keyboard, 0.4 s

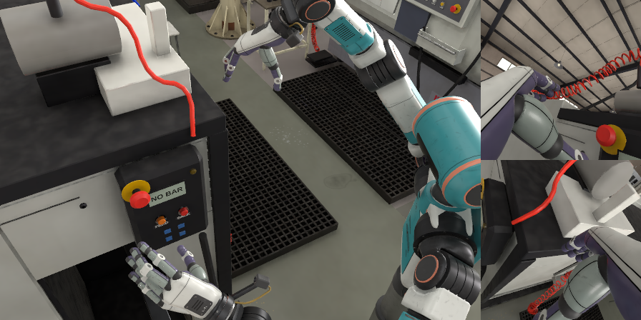R 25 496 760, 0 100 0, -96 0 29, 93, tips 15 -10 122, 21 103 119, 4 105 123, -13 105 119, -28 102 98. L -141 643 425, -60 -6 79, 52 73 45, 93, tips 15 10 122, 21 -104 119, 4 -105 123, -13 -105 120, -28 -101 99. Camera 2262, 0 70 72, 100 0 0

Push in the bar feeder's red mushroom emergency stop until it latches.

esc
